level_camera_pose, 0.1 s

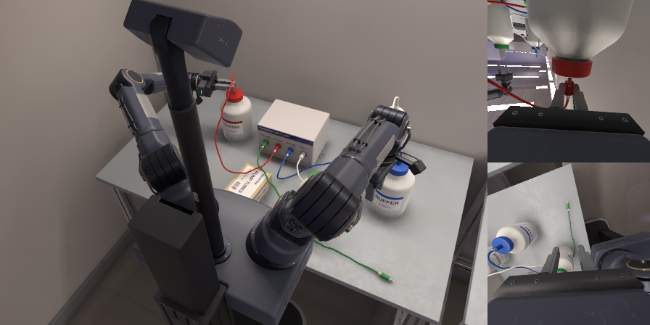R 275 826 648, 3 100 -2, -64 0 -77, 36. L -110 929 1264, 98 2 -22, 22 0 98, 15. Base. Camera 1176, -5 73 68, 100 7 0
R569707412503600498436500423036 L473732566598502478522500598015 B500500500

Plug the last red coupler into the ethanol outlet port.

L473734566598502478522500598000
